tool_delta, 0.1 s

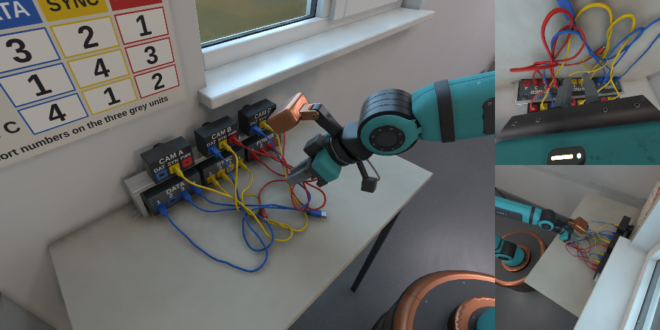R 93 409 423, -56 78 28, -44 0 -90, 22. Camera 506, -2 66 75, 100 3 0

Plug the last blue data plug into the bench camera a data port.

R570501479487504484500
